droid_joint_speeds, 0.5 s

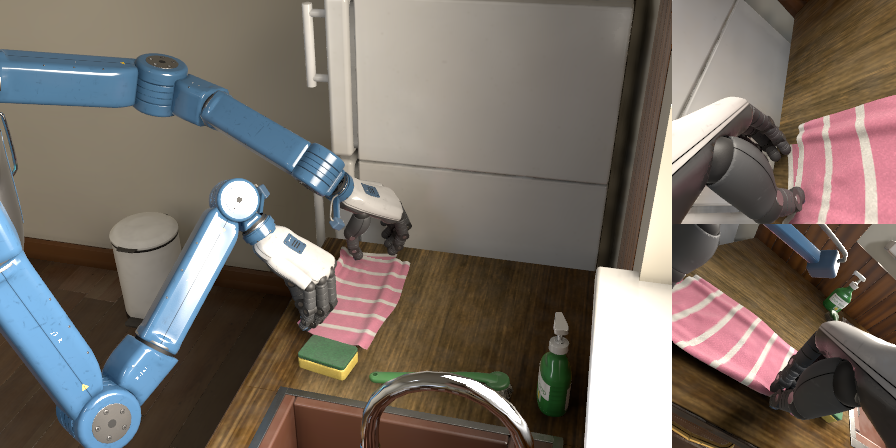R joints 11 9 -15 123 -22 -110 49, 628 -268 32, 0 -1 -100, 70 -71 1, 0, tips 22 57 178, 30 74 179, 6 71 178, -18 70 173, -39 73 156. L joints 76 2 -97 68 38 -72 62, 852 -129 23, 6 26 -96, -98 20 -1, 54, tips 22 -29 176, 29 -104 177, 5 -105 178, -18 -105 173, -39 -108 155. Torso joints 485. Camera 105 -1440 1001, 38 77 -52, 88 -47 -4

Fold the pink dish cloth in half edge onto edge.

[0.00, 0.00, 0.00, 0.00, 0.00, 0.00, 0.00, 1.00, 0.000, 0.000, 0.000, 0.000, 0.000, 0.000, 0.000, 0.000, 0.000, 0.000, 0.000, 0.000, 0.000, 0.000, 0.000, 0.00, 0.01, 0.01, 0.00, 0.01, 0.00, 0.00, 0.60, 0.000, 0.000, 0.000, 0.000, 0.000, 0.000, 0.000, 0.000, 0.000, 0.000, 0.000, 0.000, 0.000, 0.000, 0.000, 0.000]
